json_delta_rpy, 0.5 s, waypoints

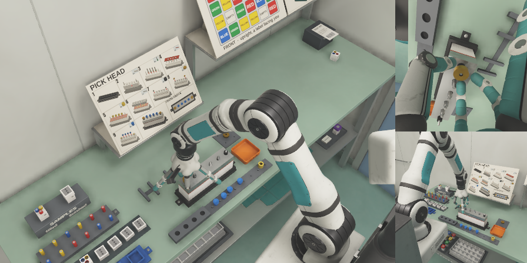R 559 1 129, 0 0 -100, 73 -68 0, 36, tips 0 -26 146, 111 -36 131, 15 21 147, -15 21 147, -113 -36 129. Camera -5 597 1409, 41 -48 -78, -76 -65 0

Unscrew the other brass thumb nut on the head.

{"arm": {"position": {"x": 0.0, "y": -0.4, "z": 0.5}, "rotation": {"roll": -0.2, "pitch": 0.1, "yaw": -60.8}, "thumb": {"thumb_x": 0.0, "thumb_y": 0.1, "thumb_z": 0.0}, "index": {"index_x": 1.3, "index_y": -0.3, "index_z": -1.0}, "middle": {"middle_x": -0.1, "middle_y": -0.3, "middle_z": 0.1}, "ring": {"ring_x": -0.2, "ring_y": -0.1, "ring_z": -0.2}, "little": {"little_x": 0.5, "little_y": 0.0, "little_z": 0.4}}}
